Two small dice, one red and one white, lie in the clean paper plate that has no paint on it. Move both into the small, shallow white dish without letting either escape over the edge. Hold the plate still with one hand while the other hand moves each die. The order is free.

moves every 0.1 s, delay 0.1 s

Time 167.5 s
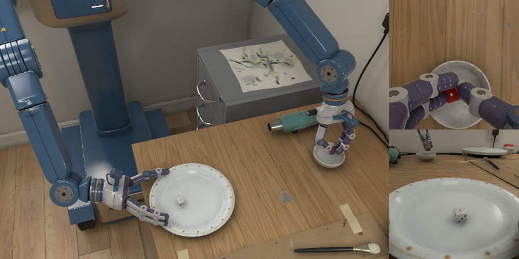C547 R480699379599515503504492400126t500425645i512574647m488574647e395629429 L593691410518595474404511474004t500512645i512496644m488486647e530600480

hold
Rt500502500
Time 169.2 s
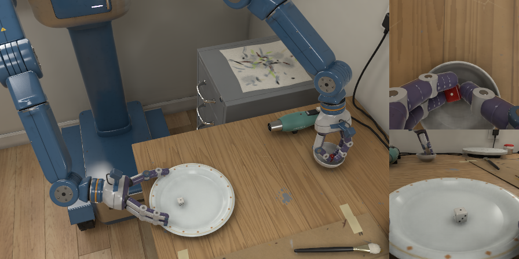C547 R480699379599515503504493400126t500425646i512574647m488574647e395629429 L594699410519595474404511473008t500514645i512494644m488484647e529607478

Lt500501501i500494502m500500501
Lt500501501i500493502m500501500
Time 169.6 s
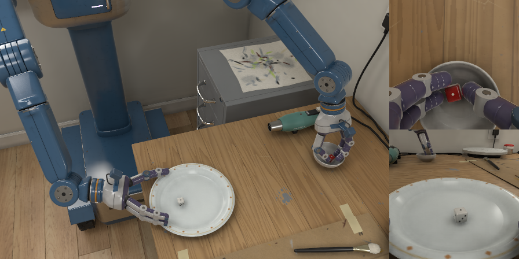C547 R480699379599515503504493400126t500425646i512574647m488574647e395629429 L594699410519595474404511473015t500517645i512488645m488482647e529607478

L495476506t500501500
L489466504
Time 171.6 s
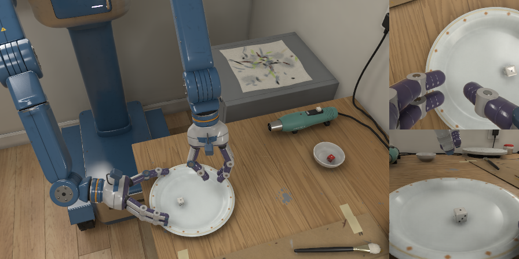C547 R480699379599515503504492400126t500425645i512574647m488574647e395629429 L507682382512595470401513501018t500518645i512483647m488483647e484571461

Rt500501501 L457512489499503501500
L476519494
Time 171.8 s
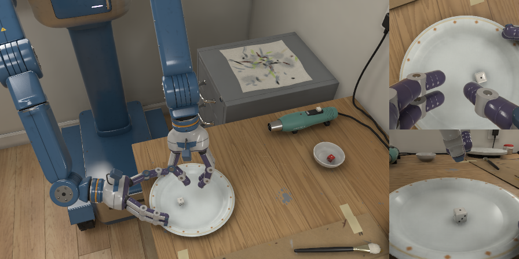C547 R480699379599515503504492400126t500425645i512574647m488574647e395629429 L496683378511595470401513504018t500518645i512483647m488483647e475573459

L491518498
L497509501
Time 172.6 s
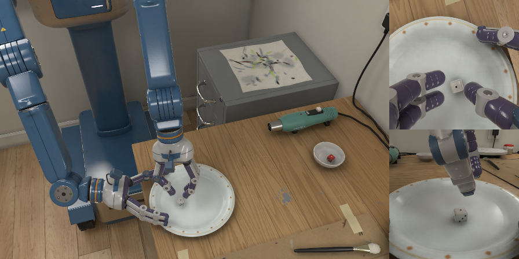C547 R480699379599515503504492400126t500425646i512574647m488574647e395629429 L490691376510594469401512505020t500519645i512482647m488482647e472578456

L500520502
L500515502
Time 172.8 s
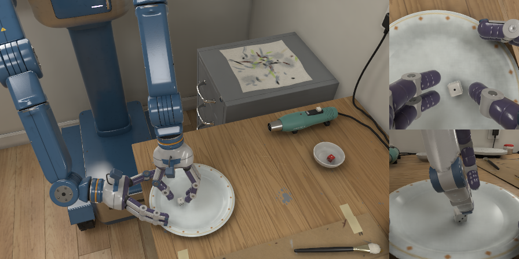C547 R480699379599515503504492400126t500425646i512574647m488574647e395629429 L490696376510594469401512505029t500523645i512478647m488478647e473582455

L499511501
L499506501
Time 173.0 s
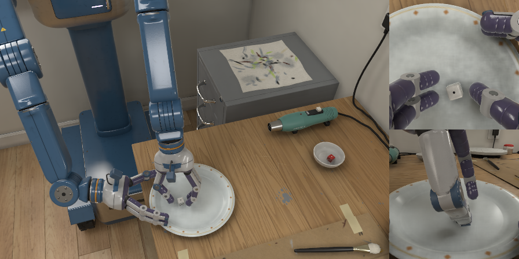C547 R480699379599515503504492400126t500425645i512574647m488574647e395629429 L490699376510594469401512505030t500524645i512477647m488477647e473585454

hold
hold
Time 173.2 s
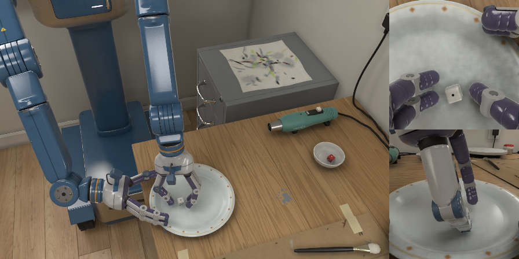C547 R480699379599515503504492400126t500425645i512574647m488574647e395629429 L490701376510594469401512505030t500524645i512477647m488477647e473586454

hold
Lt500488500i500512500m500512500
hold
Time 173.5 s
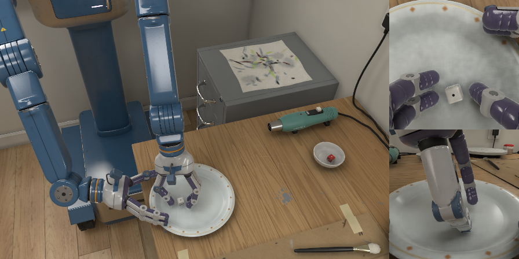C547 R480699379599515503504492400126t500425646i512574647m488574647e395629429 L490701376510594469401512505030t500524645i512477647m488477647e474586454

Lt500499499i500502499m500502499
Lt500495498i500505498m500505498
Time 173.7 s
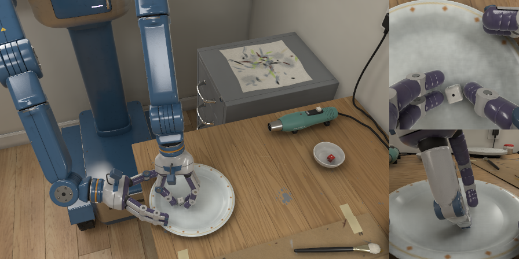C547 R480699379599515503504493400126t500425646i512574647m488574647e395629429 L490701376510594469401512505014t500516646i512485647m488485647e474586454

Lt500491496i500507497m500507497
Lt500488496i500510497m500510497
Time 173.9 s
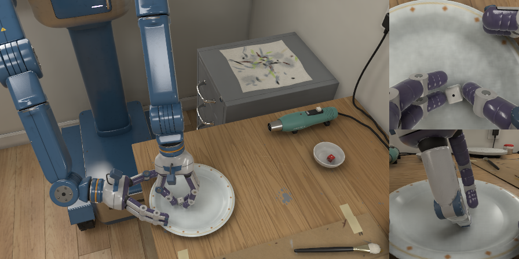C547 R480699379599515503504492400126t500425646i512574647m488574647e395629429 L490701376510594469401512505014t500516645i512485646m488485646e474586454

Lt500491497
Lt500493498m500510497
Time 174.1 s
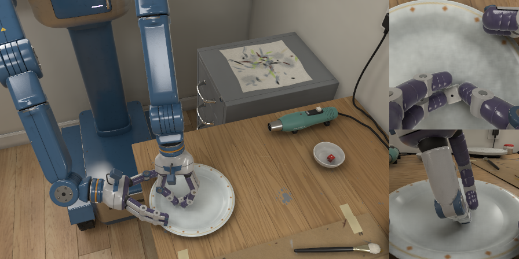C547 R480699379599515503504492400126t500425646i512574647m488574647e395629429 L490701376510594469401512505006t500512644i512492644m488486646e473586454

L498497502i500501500
L498492502m500511496
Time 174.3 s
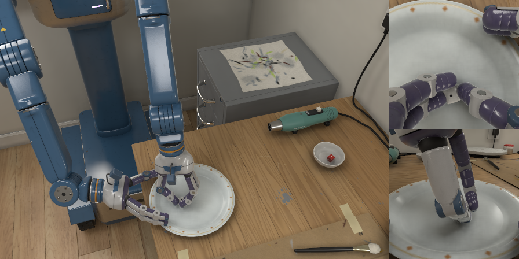C547 R480699379599515503504493400126t500425646i512574647m488574647e395629429 L490701376510594469401512505004t500511644i512495643m488485646e473586454

L498486501i500501500
L500480501
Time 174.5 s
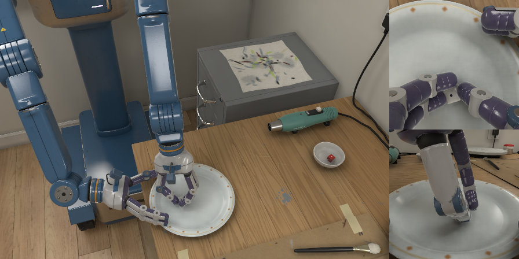C547 R480699379599515503504493400126t500425646i512574647m488574647e395629429 L490700376510594469401512505004t500511644i512495644m488485647e473585454

L502479502
L503482502
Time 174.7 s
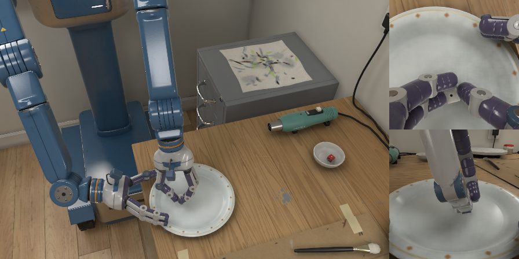C547 R480699379599515503504493400126t500425646i512574647m488574647e395629429 L490696376510594468401512505004t500511644i512495643m488485646e473582455

L502487502
hold
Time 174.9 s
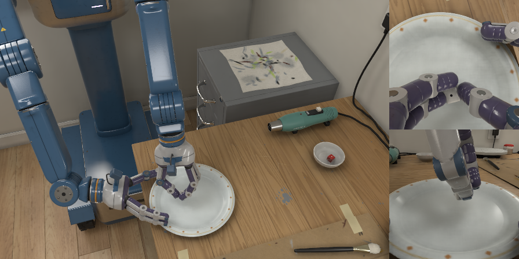C547 R480699379599515503504493400126t500425646i512574647m488574647e395629429 L491692376510594468401512505004t500511644i512496643m488485646e473579456

L499498502
hold
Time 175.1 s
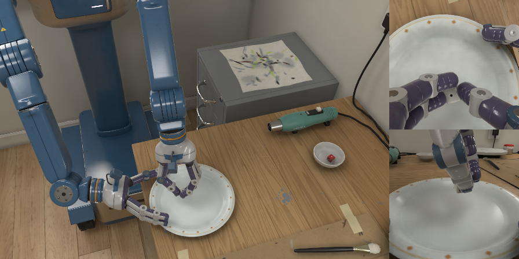C547 R480699379599515503504493400126t500425646i512574647m488574647e395629429 L491691377510594468401512505004t500511644i512496643m488485646e473578456

hold
L508496505500499500500
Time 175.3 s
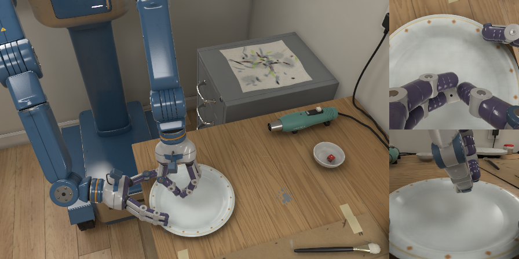C547 R480699379599515503504493400126t500425646i512574647m488574647e395629429 L491691377510594469401512505004t500511644i512496643m488485646e473578456

L520493510500498500500
L533491515500497500500
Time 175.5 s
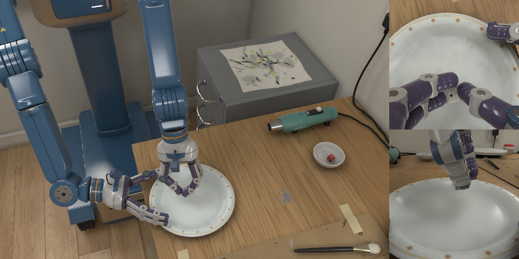C547 R480699379599515503504493400126t500425646i512574647m488574647e395629429 L494690378511594469401512504004t500511644i512496643m488485646e474578457

L543491518500496500500
L548491520500495500500m500512496
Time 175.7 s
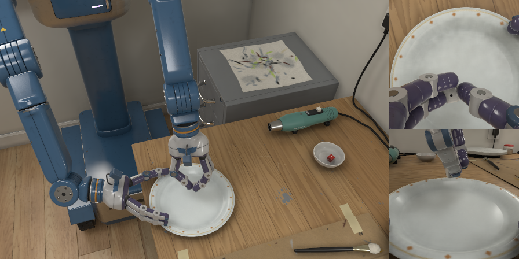C547 R480699379599515503504493400126t500425646i512574647m488574647e395629429 L501688381511594469401512501004t500511644i512496643m488485646e478575458

L549494521501495500500
L549497520501495500500
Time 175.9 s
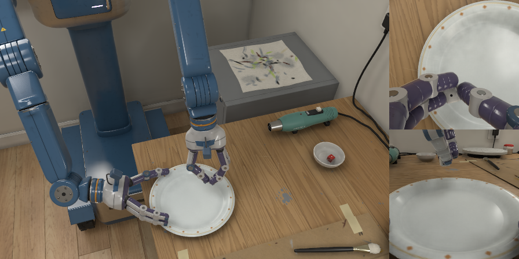C547 R480699379599515503504493400126t500425646i512574647m488574647e395629429 L512686384512594469401512498004t500511644i512496643m488486647e486573461

L548498519500495499500
L549498520500495499500
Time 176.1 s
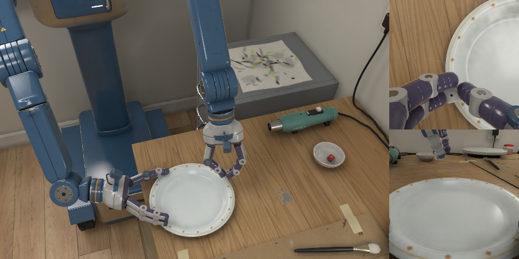C547 R480699379599515503504493400126t500425646i512574647m488574647e395629429 L522686388512595470401511495004t500511644i512496643m488486647e494572464

L549498521501495499500
Rt500500499 L550499522501494499500
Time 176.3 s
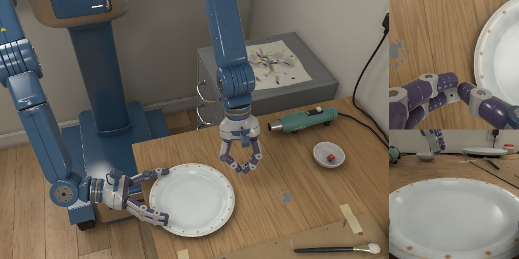C547 R480699379599515503504493400126t500425646i512574647m488574647e395629429 L532686392513595470401511491004t500511644i512496643m488486647e501573467

L549499522500494499500
L548499523500495499500
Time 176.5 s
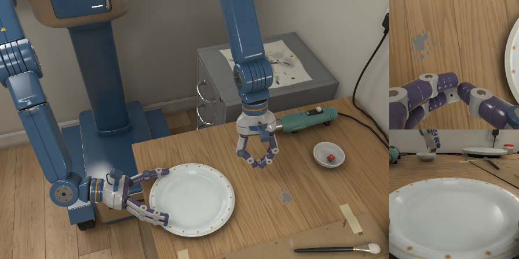C547 R480699379599515503504492400126t500425645i512574647m488574647e395629429 L542686396514595471401511487004t500511644i512496643m488486647e508574471

L549500523501495499500
L550501522501494499500
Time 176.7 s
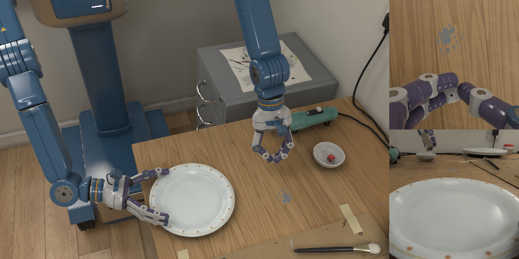C547 R480699379599515503504492400126t500425645i512574647m488574647e395629429 L552686400515595471402511485004t500511644i512496643m488486647e515575475

Rt500500501 L550501522501494498500
L549501521501495498500
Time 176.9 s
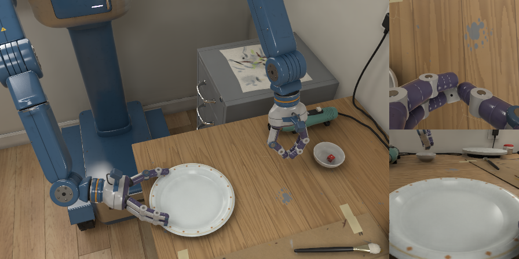C547 R480699379599515503504492400126t500425645i512574647m488574647e395629429 L563686404516595472403511480004t500511644i512496643m488486647e521578478

Rt500501501 L548500520500495499500
L546504521500495499500
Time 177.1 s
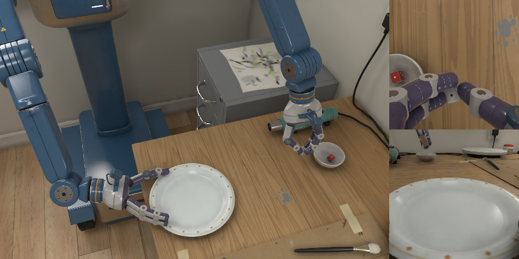C547 R480699379599515503504492400126t500425645i512574647m488574647e395629429 L573687407517595473403511478004t500511644i512496643m488486647e525581481

Rt500502501 L541508521500496499500
L531510518
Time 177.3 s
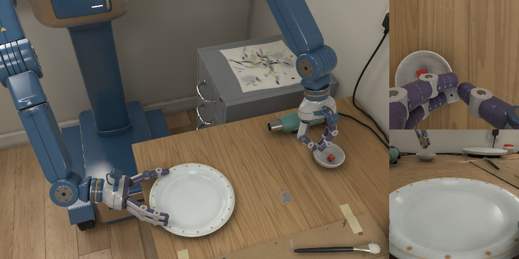C547 R480699379599515503504492400126t500425645i512574647m488574647e395629429 L583688411518595473404511475004t500511644i512496643m488486647e529586483

L521509514
L510505509m500513495
